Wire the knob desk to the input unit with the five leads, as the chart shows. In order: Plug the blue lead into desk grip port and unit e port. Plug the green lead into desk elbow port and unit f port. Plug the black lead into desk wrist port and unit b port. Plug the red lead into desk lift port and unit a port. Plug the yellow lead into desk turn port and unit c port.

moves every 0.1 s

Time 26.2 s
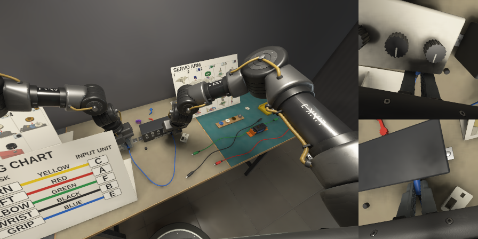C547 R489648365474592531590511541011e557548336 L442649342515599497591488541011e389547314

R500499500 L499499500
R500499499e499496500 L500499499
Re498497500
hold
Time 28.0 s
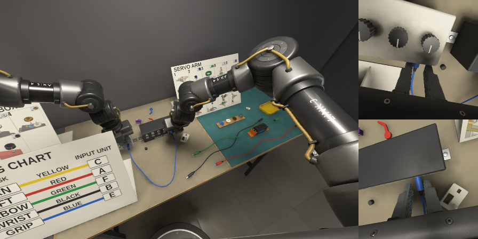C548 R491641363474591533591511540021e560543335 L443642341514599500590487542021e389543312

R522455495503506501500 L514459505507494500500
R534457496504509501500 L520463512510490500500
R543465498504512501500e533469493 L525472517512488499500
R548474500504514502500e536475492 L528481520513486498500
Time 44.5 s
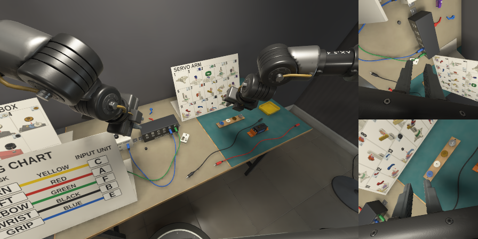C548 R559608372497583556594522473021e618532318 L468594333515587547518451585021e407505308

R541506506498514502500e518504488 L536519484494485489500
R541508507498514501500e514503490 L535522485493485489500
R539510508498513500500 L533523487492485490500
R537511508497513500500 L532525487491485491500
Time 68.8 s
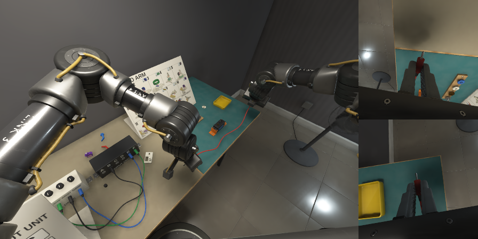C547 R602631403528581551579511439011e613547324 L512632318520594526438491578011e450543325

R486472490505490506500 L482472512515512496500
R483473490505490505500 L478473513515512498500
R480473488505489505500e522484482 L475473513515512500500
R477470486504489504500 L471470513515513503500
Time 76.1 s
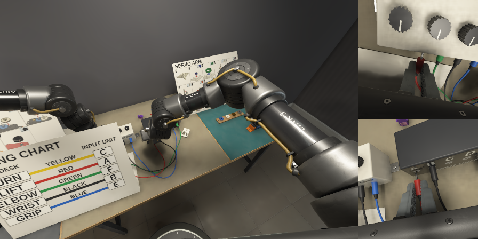C548 R466645356467581548590512541011e542555332 L421646333517598492590488541011e374544301

R501509500 L500509500
hold
L500500500
hold
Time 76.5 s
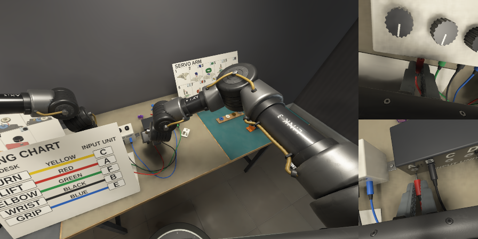C548 R466647356467581548590512541011e542557332 L421648333517598492590488541011e374545301

hold
R500500500
hold
R499500502 L500500502
R498500504 L499500504
R498500505 L499500505
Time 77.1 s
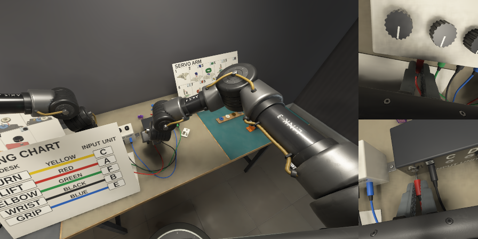C548 R465647357467581548590512541011e542557332 L421648334517598492590488541011e374545302

R498500505 L498500505
R497500506 L497500506
R496500508 L497500506
L497500506
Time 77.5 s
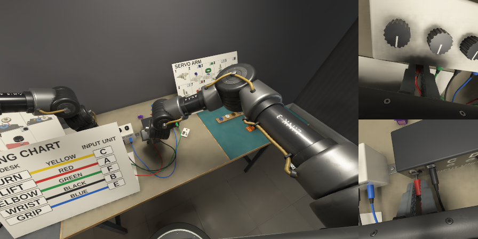C547 R464647359467581548590512541011e541557333 L420648336517598492591488541011e375546303

R498501505
hold
hold
hold
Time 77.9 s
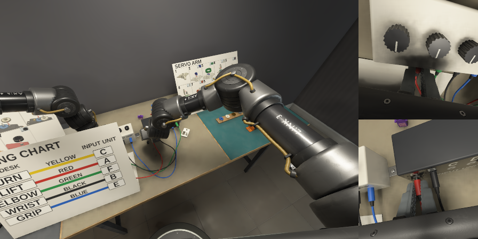C547 R464647359467581548590512541011e541557332 L420648337517598492591487541011e375546303

hold
R498501505 L498499504
R497501507 L497499507
R496501509 L496499509e502503501
R496501511 L496500510e500505500
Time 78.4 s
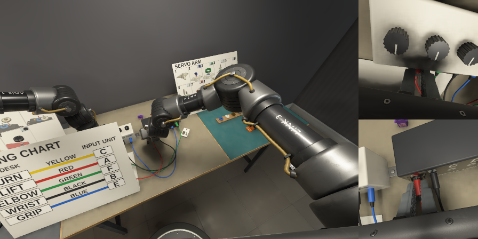C547 R464646360467582547590512541011e540557333 L419648338517598491591488541011e375546304

R495501513 L495500512e500503500
R494501514 L494500514e502500501
R495501512 L494500513e502499501
R495501511 L496500510e500499500
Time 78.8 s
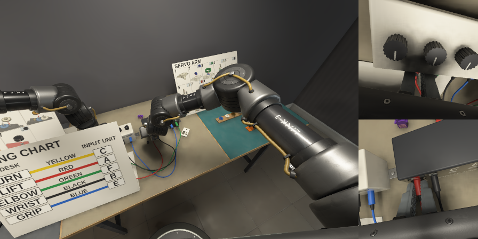C547 R463646362468582547590512541011e539557333 L418648340518598490591488540011e375547305

R497501508 L497500507e497499498
R499501504 L499500502
R500501501 L500500500
R500501500 L501500499
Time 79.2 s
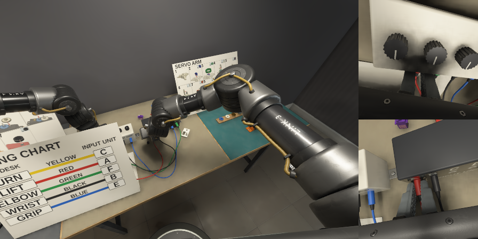C547 R464647361467582547590512541011e541557332 L419649338517598492590488541011e375548303

R500501500
L501499499
hold
hold
R500501500500500500510 L501499499500500500510
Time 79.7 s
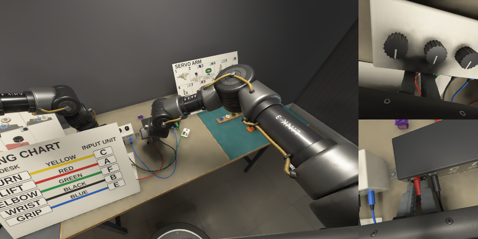C548 R464647360467581548590512541011e541558332 L419649338517598492590488541011e375548302

hold
hold
hold
hold
hold
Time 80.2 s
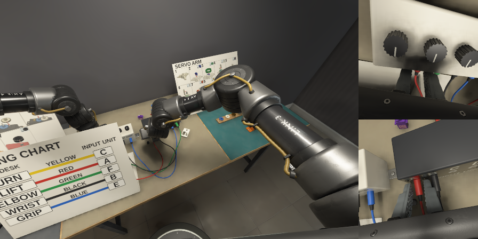C548 R464647360467581548590512541021e541558332 L419648338517598492590488541021e375548302

R501493499 L500494499
R502483498 L500484498
R504468496499502500500 L500470499501499501500
R508455494499504501500e507466502 L499458501502499503500
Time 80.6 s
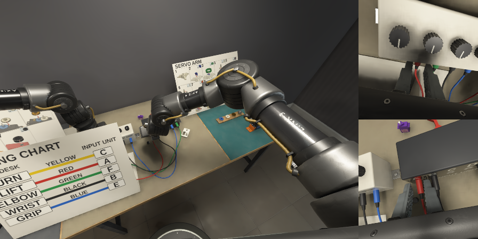C548 R464641359467581548591513540021e542553332 L419642337516598493590488541021e373544300

R513448493498507503500e512461502 L496452505505497505500
R520447492496511505500e518460501 L491452510507495508500
R525449492495515506500e520463500 L487455515510493510500
R528455493494517506500 L484460518511492512500
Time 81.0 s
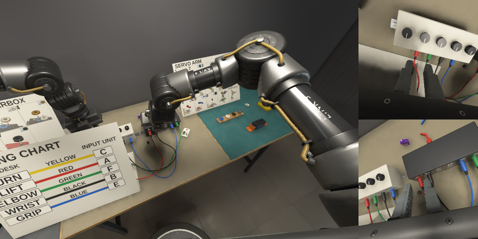C548 R470622357469581549594519529021e549537333 L417625340509600501589492545021e372531297

R529460494494518507500 L481462517512491512500
R530462494494518507500 L479461516513490513500e505472494
R530463494494518507500 L477459513513490513500e506469492
R529462493494518508500e524464492 L476456511512491513500e510462490
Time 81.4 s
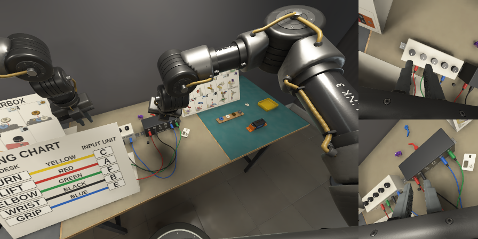C548 R483604354473583550595530501021e559526332 L407607348488597521582498557021e374520294

R530461493494518508500e524459487 L474455509512491512500e509464489
R530461493494518508500e526462486 L473455508512491512500e510464487
R530461493494518508500e528464484 L470457507511491512500e510467486
R529463494494517507500e527463481 L469459506509491511500e508473487
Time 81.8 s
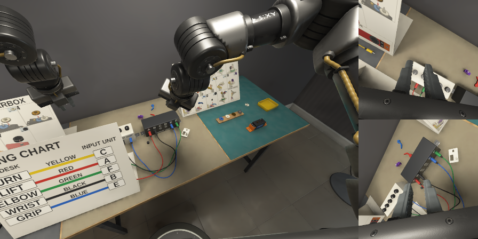C548 R494590352475583549589539478021e569511327 L398591351471590532575501566021e378506289

R526468495494515506500e524469482 L472466504508492509500e505479488
R521474495495512505500e521479486 L476473502506493507500e506481489
R515480497497509504500 L481480502504495505500e507483491
R512485498498507503500 L485485502503496504500
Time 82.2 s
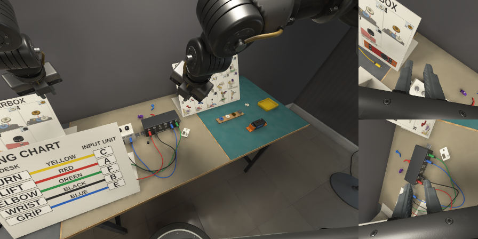C547 R504577350478585548579545458021e578501321 L386577352457582537567502574021e380498285

R508491499499505502500 L491491502502498503500
L495496501
R500499500
hold
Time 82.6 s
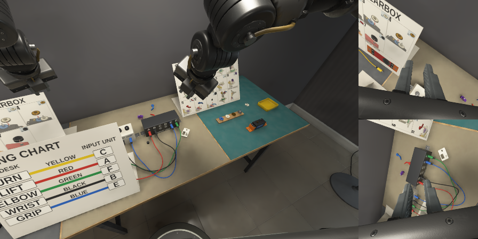C548 R506575349478585548576546454021e580500319 L383575353454580538566502575021e380497284

hold
hold
B499500504
B497500510
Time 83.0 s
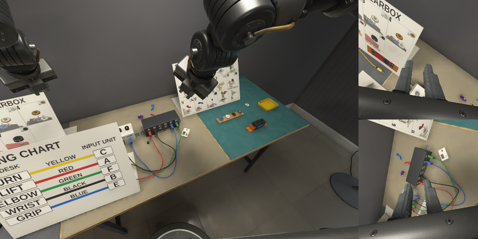C548 R506575349478585548576546454021e580500319 L383575353454580538566502575021e380497283

L500500499 B496500518
B494500525
L499500498 B492500533
R499499499 B490500540
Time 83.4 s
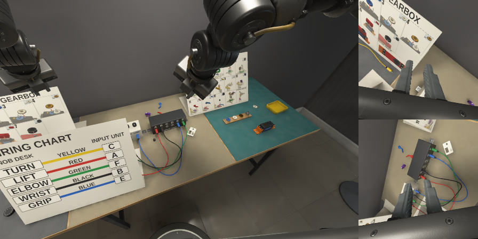C548 R506575349478585548576546454021e580500319 L383575353454580538566502575021e380497283

R499499499 L499499498 B488499547
B487499552
R499500499 B485499558
L499500499 B484499563
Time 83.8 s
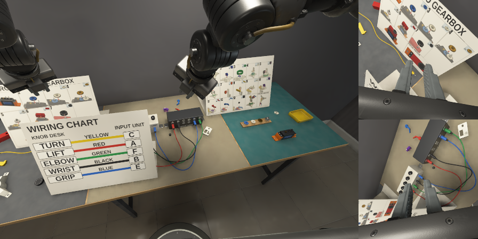C548 R506575349478585548576546454021e580500319 L383575352454580538566502575021e380497283

B483499569
B482499572
B481499576
R500499499 L500499499 B480498580
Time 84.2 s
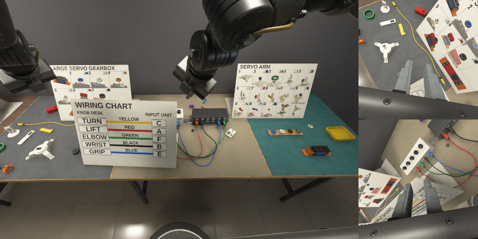C548 R506575349479585548576546454021e580500319 L383575352454580538566502575021e380497283

B479498583
L500499499500499500500 B479498584
B479498584
L501499499 B478498585
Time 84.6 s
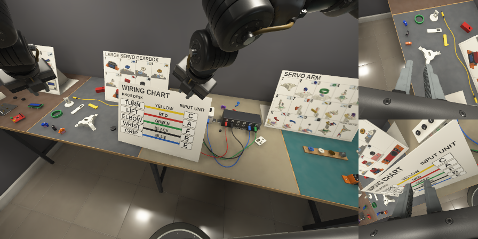C548 R506575349479585548576546454021e580500319 L383575352454580538565502576021e380497284

B478498586
B478498586
B479498584
B479498581
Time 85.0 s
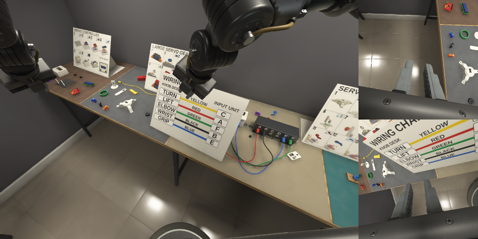C548 R506575349479585548576546454021e580500319 L383575352454580537565502576021e380497283

B480498579
B481498576
B482498573
B483499567
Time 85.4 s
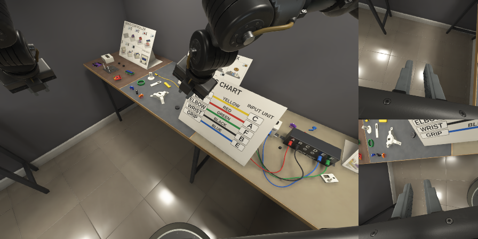C548 R506575349479585548576546454021e577500320 L383575352454580538565502576021e378497279

L501500501 B484499562
B485499558
B487499553
B488499547
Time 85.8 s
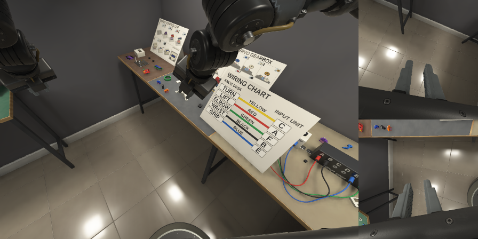C548 R506575349479585548576546454021e578500320 L383575352454580538565502576021e379497281

R501500500 B490499540
B492499534
L502500501 B494499526
R502501501 B495499519
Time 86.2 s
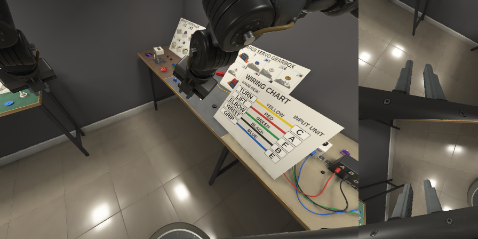C547 R506575349479585549576546454021e580500320 L383575353454580538565502576021e380497284

L502500501500501500500 B497499512
R502500500 L501499501
L501500501 B505499501
L501500501 B514499500
